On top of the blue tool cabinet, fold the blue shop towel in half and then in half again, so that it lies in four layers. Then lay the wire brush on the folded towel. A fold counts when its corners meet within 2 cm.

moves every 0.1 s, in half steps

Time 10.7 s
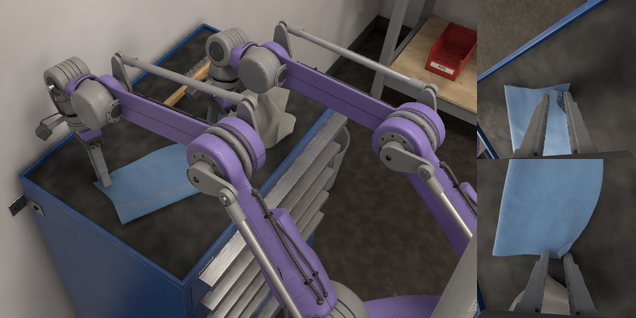C550 R491750474487597479444511582023e576682418 L432750445518594472448533579023e498669396

L500498500500500500505
R500500500500500500504
hold
hold
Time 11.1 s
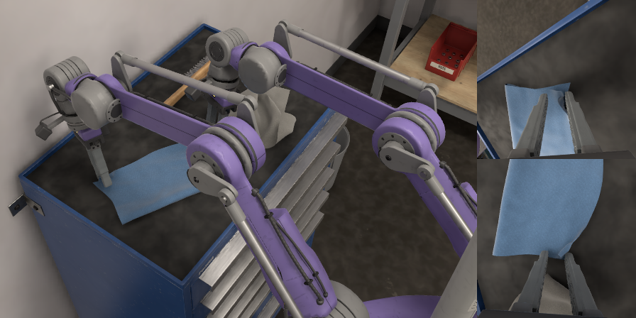C550 R491750474487597479444511582027e576682418 L432749445518594472448533579028e498669396

L500500500500500500497
R500500500500500500497
hold
R500500500500500500507
hold
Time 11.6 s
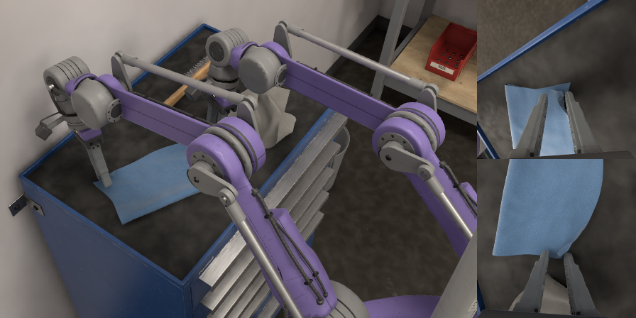C550 R491750474487597479444511582024e576682418 L432749445518594472448533579028e498669396

hold
R498474505500498500500 L498476508500498500507
R498450510501496502500 L498452517499496503500
R505452502507486505504 L511454521499488507500
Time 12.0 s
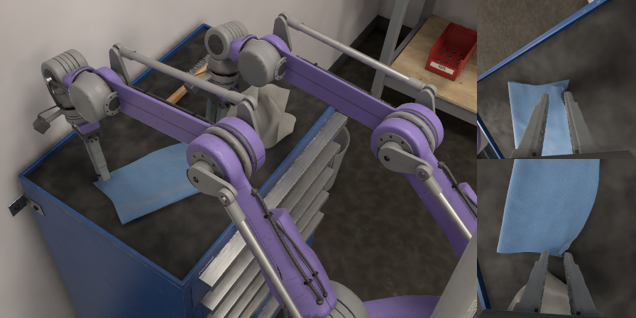C550 R490745475487597479443510581024e576682419 L432744447518594472447533578025e498669396

R510468490514476509500 L530468522499478512500
R513478482517472511500 L542478523500472513500
R516484478519470510500 L546484523500468513503
R516488478521468509500 L546488523500468513500
